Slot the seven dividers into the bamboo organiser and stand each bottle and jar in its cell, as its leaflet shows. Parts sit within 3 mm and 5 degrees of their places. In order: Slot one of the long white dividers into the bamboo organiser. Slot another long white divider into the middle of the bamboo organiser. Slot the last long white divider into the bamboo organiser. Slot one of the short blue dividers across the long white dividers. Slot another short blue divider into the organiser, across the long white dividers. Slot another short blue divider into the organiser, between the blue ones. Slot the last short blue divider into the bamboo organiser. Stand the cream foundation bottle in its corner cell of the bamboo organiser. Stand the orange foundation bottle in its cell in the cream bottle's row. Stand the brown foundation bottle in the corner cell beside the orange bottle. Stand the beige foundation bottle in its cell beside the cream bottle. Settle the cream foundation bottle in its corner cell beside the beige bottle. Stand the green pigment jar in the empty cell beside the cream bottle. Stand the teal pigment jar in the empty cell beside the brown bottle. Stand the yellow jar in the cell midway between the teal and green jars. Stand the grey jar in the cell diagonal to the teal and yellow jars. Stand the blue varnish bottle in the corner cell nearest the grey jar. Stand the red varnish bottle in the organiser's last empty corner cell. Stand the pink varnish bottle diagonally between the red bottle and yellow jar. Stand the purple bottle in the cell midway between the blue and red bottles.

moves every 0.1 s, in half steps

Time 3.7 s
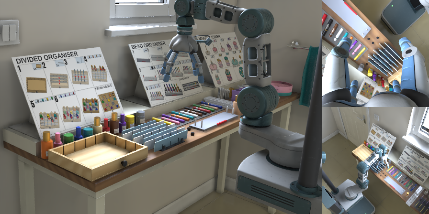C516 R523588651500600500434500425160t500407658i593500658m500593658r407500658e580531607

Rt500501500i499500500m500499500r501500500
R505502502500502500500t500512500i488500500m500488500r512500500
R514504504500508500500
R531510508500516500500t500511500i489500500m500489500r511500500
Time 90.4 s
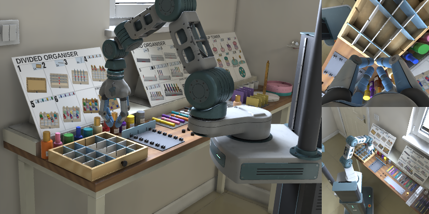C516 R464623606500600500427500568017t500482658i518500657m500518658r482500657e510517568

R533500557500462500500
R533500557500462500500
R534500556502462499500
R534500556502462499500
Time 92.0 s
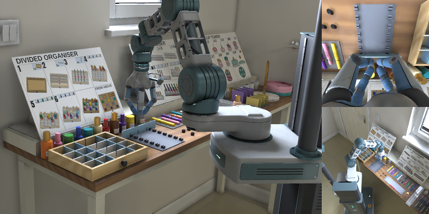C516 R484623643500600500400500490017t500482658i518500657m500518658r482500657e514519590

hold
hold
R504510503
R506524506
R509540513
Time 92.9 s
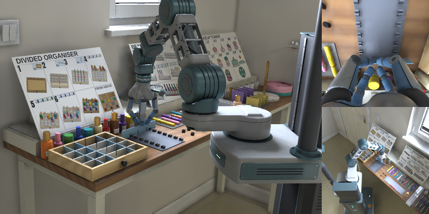C516 R486636646500600500400500490017t500482658i518500657m500518658r482500657e512524597

R501520502
R500508500
hold
hold
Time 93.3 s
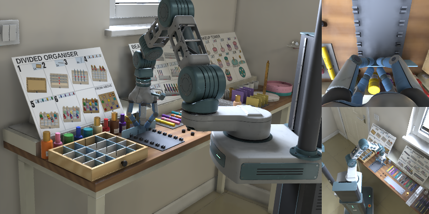C516 R486638646500600500400500490017t500482658i518500657m500518658r482500657e511525598

hold
Rt500506500i495500500m500494500r504500500
hold
Ri495500500m500494499r504500500
Ri495500500m500498499r505500500
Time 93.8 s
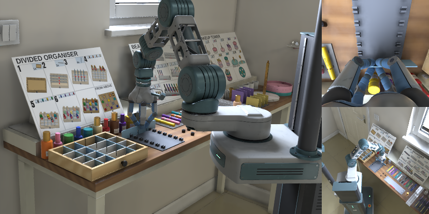C516 R486638646500600500400500490009t500487658i514500658m500514658r485500657e512525598

R500494500t500501499i499500500m500499499r505500500
R500482500t500505498i495500497m500494497r504500498
R500460500t500508496i491500494m500488494r508500495
R500436500t500510495i486500492m500484492r511500493
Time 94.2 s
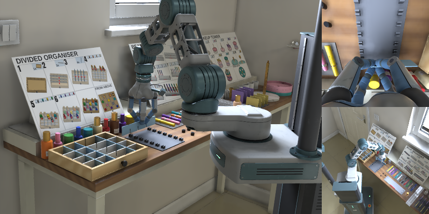C516 R486632646500600500400500490006t500488658i513500657m500513657r487500657e513523596

R496430493500494500500m500486493
R490442481500486500500i488500494
R483464468497476499500r511500494
R476482458497468499500
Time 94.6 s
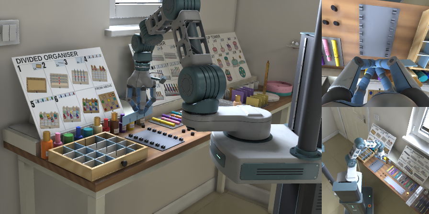C516 R484622641500600500403500477005t500488657i512500657m500512657r487500657e515518589

R472492451500464500500
R470498448500462500500
R470500448500462500500
R470500448500462500500
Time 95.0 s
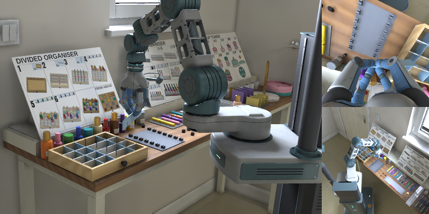C516 R478621630500600500413500451005t500488657i512500657m500512657r487500657e514517582

R470500448500460500500
R470498448500460500500
R470500448500462500500
R473500449500462500500
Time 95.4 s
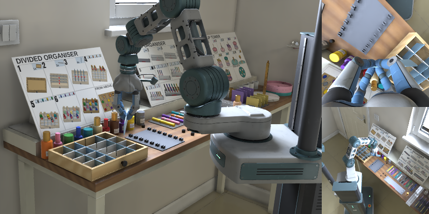C516 R472621619500600501430500428005t500488657i512500657m500512657r487500657e513516576

R472500447498462501500
R470500448497462499500
R470500448500462500500
R471500450500462500500
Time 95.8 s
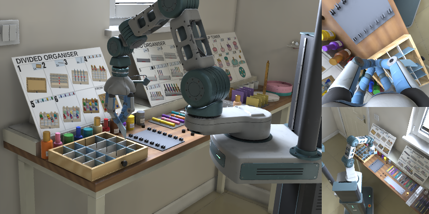C516 R466621607500600500454500411005t500488657i512500657m500512657r487500657e512515570

R470498448500462500500
R471498450500462500500
R470500448500460500500
R472500447498460501500
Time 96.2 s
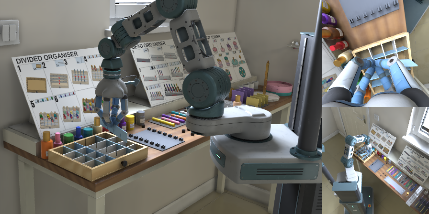C516 R460621596500600500481500402005t500488657i512500657m500512657r487500657e510515565

R472500451498464501500e493506474
R473502453500466500500
R478510458500470500500
R481522469500476500500
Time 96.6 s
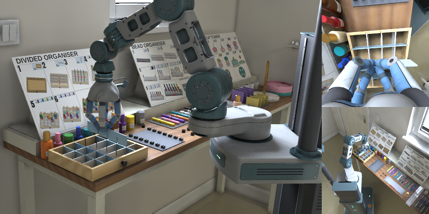C516 R455623586500600500505500400005t500488657i512500657m500512657r487500657e508516560

R488528481500484500500
R495526491
R499518498
hold
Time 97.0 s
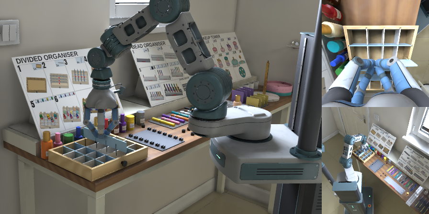C516 R454628585501600500510500401005t500488657i512500657m500512657r487500657e505518560

hold
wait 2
Rm501488494r512500493
hold
hold
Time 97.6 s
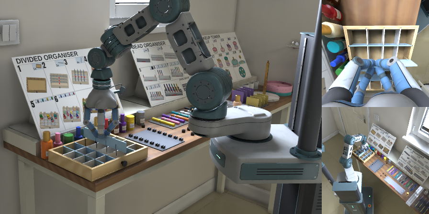C516 R454628585500600500510500400005t500488657i512500657m500512657r487500657e505518560

R499500498502500504500
R499504498
R501508497
R500514500503500501500
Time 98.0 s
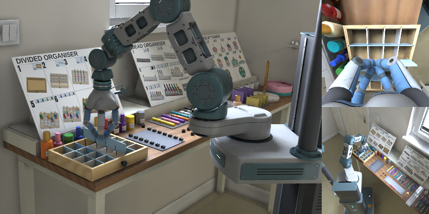C516 R454628584499600501510501400005t500488657i512500657m500512657r487500657e505518560

R502510499
R504506495500500500500
R503506496
R500510500497500499500
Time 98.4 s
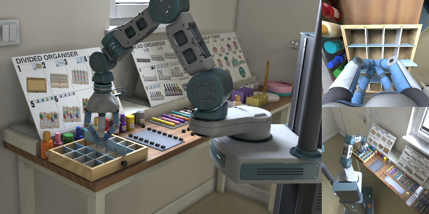C516 R454630584499600502510502400005t500488657i512500657m500512657r487500656e505518560

R498514501495500498500
R497518504495500498500
R497522504496500497500
R497530504
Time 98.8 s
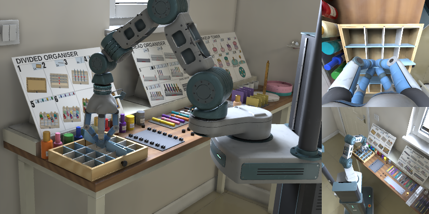C516 R454632584499600499510499400004t500489657i512500657m500512657r488500656e503519562

R498536501m500487493r510500495
R498538501
R500534500
R500530500499500498500
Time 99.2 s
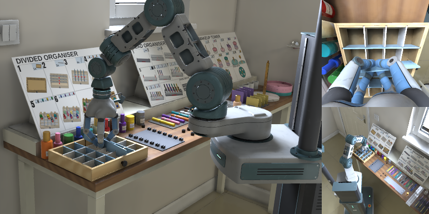C516 R454636584500600499510499400003t500489657i512500657m500511657r488500655e501521563

hold
hold
hold
R502514499
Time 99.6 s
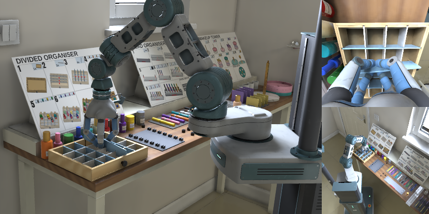C516 R454636584500600499510499400003t500489657i512500657m500511657r488500656e501521563

R502506499
R502502499
R500500500
hold
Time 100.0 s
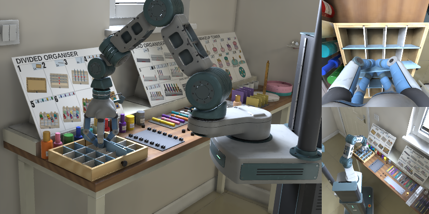C516 R454636584500600498510498400004t500489657i512500657m500512657r488500656e501521563

hold
R502500499503500501500t500504498i494500497m500493497r505500498
Rt500500499i500500499m500499500r500500499
R502498499503500501500t500498500i502500500m500502500r498500500
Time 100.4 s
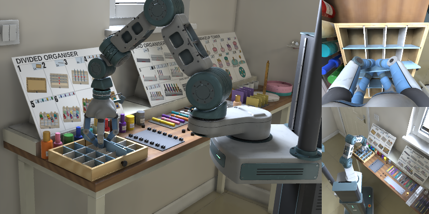C516 R454636584500600500510500400006t500488657i513500657m500512658r487500656e501521563

R502496499503500501500t500496500i504500500m500504500r496500500
R500490500504500503500i504500500m500504499r496500500
R500486500505500504500
R500486500505500504500t500498500i501500500m500502500r499500500
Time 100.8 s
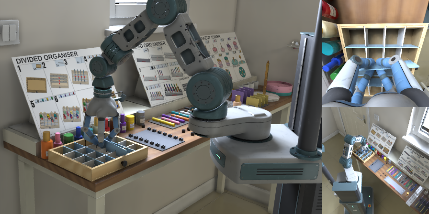C516 R454634584497600502510503400013t500484657i517500657m500516657r483500656e503520561

R502486499505500504500t500498500i501500500m500502500
R502488499503500505500r500500501
R502490499502500504500r499500501
R500494500
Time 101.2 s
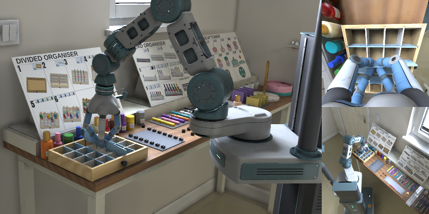C516 R454631584494600504509505401016t500482657i517500657m500518657r482500657e506518559

Rt500499500
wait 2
Rt500504500i496500500m500496500r504500500
hold
Rt500504500
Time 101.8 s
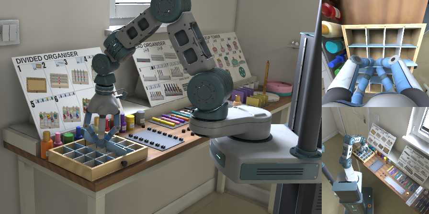C516 R454631584495600504509505401012t500484657i515500657m500516657r484500657e506518559

Rt500504500i496500500m500496500r504500500
Rt500504500i501500500m500496500r499500500
Rt500500499i499500500m500499500r501500500
Rt500502498i494500497m500495497r506500497
Rt500505496i489500494m500490494r511500494
Rt500508496i487500493m500488493r513500493
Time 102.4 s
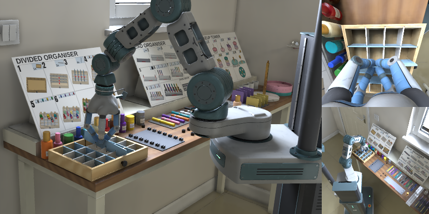C516 R454631584495600504509505401006t500487656i513500657m500512657r487500657e506518559

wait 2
Rt500506497
hold
R501498502501502502500
hold
R503498501500502500500
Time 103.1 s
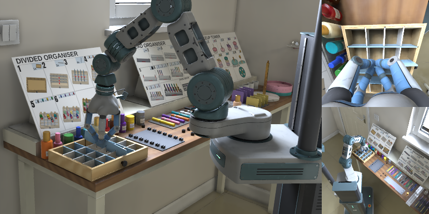C516 R454631584494600505509505401005t500488656i512500656m500512656r487500656e506518559

R503498501
R501498502500502500500
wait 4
R501496502
hold
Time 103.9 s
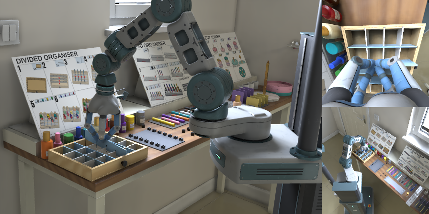C516 R454631585494600505508505400005t500488656i512500656m500512656r487500656e506518559

hold
R500498500499500498500
R500500500
R499502503498500496500
R499504503495500496500
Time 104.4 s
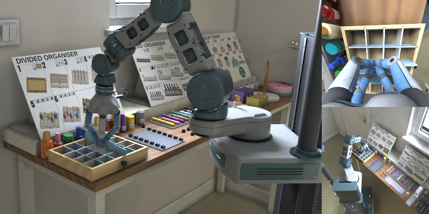C516 R454631585496600504508504400005t500488656i512500656m500512656r487500656e506518559

R498510501495500496500
R498512501495500496500
R498514501
R498518501498500496500
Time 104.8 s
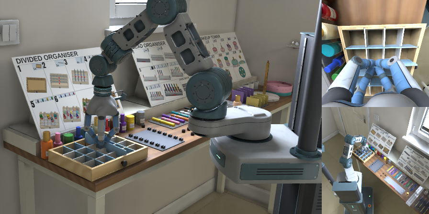C516 R454634585499600501508501400005t500488656i512500656m500512656r488500656e503520562

R500520500
R500520500499500498500
R500516500
R501514502
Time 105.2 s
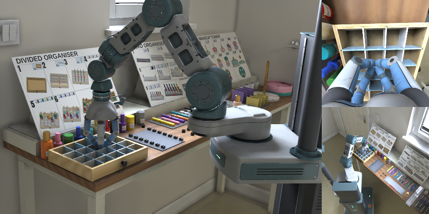C516 R454638585500600500508500400005t500488656i512500656m500512656r487500656e500522563

hold
hold
hold
Rt500503499i494500497m500495497r505500497
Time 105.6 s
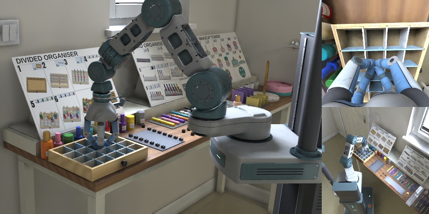C516 R454638585500600500508500400005t500488656i512500656m500512656r488500656e500522563

Rt500499500i501500500m500501500r499500500
R500500500t500498500i502500500m500502500r498500500
R500498500t500497500i503500500m500503500r497500500
Rm500502500r498500500
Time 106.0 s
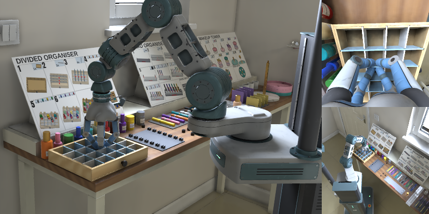C516 R454638585500600500508500400010t500485656i515500657m500515656r486500656e500522563

R500496500
hold
Rr499500500
Rr499500500
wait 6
R500492500r499500501
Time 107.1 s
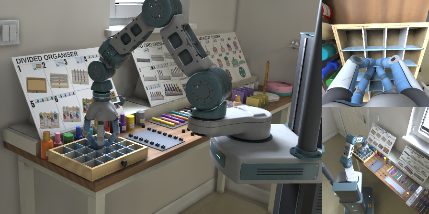C516 R454638585500600500508500400012t500485656i516500656m500515656r484500656e500522563

R500484500
R500482500
R500484500t500499500i501500500m500502500
R500490500t500498501i502500501m500502501r499500500
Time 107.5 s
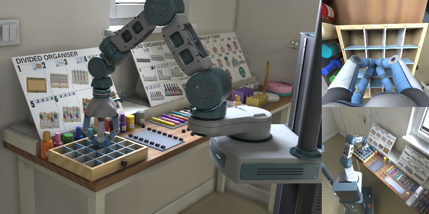C516 R454634585500600500508500400012t500484656i516500656m500515656r483500657e502520562

Rm500502501
Rt500498501i502500501m500502501
hold
R500498500t500493500i507500500m500507500r494500500
R500488500t500490500i510500500m500510500r490500500
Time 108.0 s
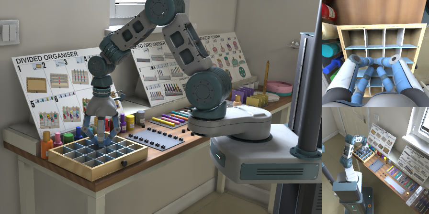C516 R454634585500600500508500400022t500479657i520500657m500520657r480500657e502520562

R500472500
R500450500
R501436502500502500500
R500440504500506500500
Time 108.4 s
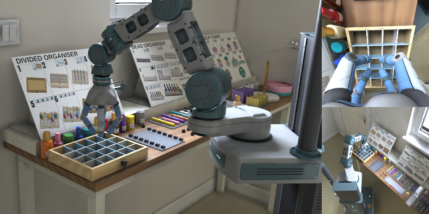C516 R454623585500600501507501400036t500472657i527500657m500527657r473500657e507517560

R498452510500510500500
R494468519499520498500
R493480526499530498500
R494492531500534500500
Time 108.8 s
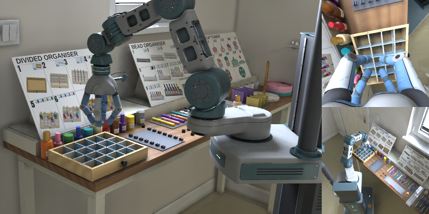C516 R453616589500600500490500401036t500472657i527500657m500528657r473500657e509515561

R494498532500536500500
R493500533500538500500
R493500533500538500500
R493500533500538500500
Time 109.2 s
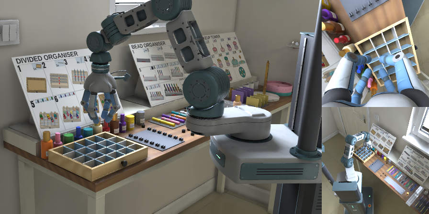C516 R451616596501600500463501407036t500472657i527500657m500528657r473500657e507517565

R493500533500538500500
R493500533500538500500
R492500531501538502500e491512514
R494500532501538502500e491514514
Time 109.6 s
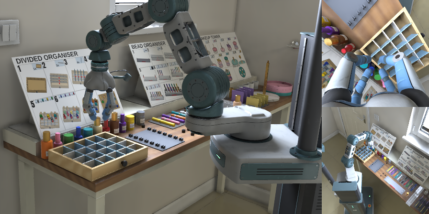C516 R450616603500600500438500422036t500472657i527500657m500528657r473500657e504519569

R494500532500538500500
R493500533500538500500
R493500533500538500500
R494500532500538500500
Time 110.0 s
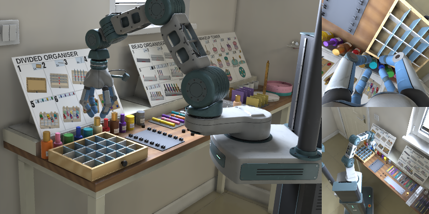C516 R448616610501600500418501442036t500472657i527500657m500528657r473500657e502521573

R493502533500536500500
R493502533500536500500
R493502533501538502500
R494502531501538502500
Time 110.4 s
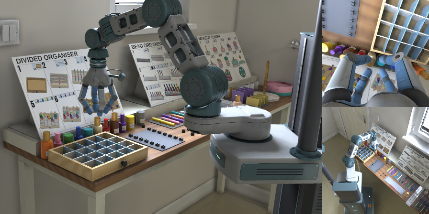C516 R446617617500600500406500467036t500472657i527500657m500528657r473500657e500523577

R495502530500534500500
R493504526500530500500
R495506521500524500500
R499504514500516500500
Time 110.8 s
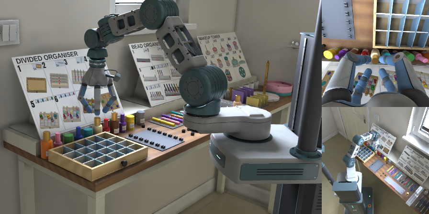C516 R445618622501600500401501487036t500472657i527500657m500528657r473500657e498525581

R499504507500508500500
R499504503501504502500
hold
hold
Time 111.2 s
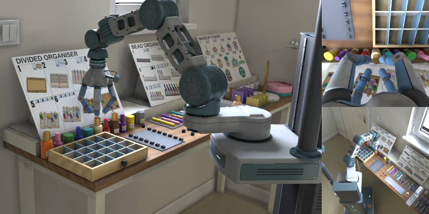C516 R445618623500600500401500490036t500472657i527500657m500528657r473500657e498526582

R500498500
hold
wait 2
R500510496
R499522494
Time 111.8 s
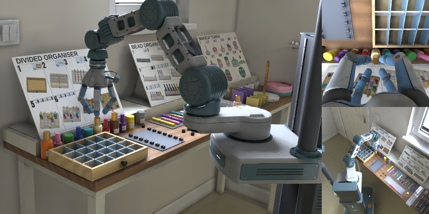C516 R445619622500600500401500490036t500472657i527500657m500528657r473500657e498526582

R499536494
R501542497
R500536500
R500522500
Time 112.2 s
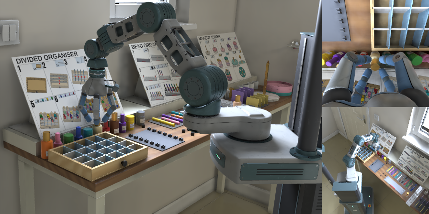C516 R445627622500600500401500490036t500472657i527500657m500528657r473500657e496528583

R500510500
hold
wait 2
Rt500505500i495500500m500495500r504500500
hold
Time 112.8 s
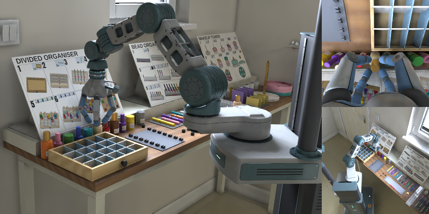C516 R445628622500600500401500490032t500474657i526500657m500526657r474500657e495529583

Ri495500500m500495500
Rt500505500i495500500m500495500r504500500
Rt500505500i495500500m500495500r504500500
Rt500505500i495500500m500495500r504500500
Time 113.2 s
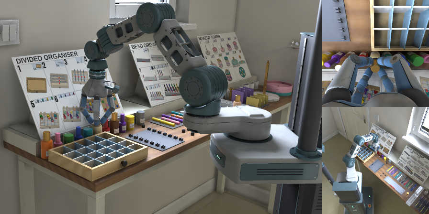C516 R445628622500600500401500490021t500480658i520500658m500520658r479500657e495529583

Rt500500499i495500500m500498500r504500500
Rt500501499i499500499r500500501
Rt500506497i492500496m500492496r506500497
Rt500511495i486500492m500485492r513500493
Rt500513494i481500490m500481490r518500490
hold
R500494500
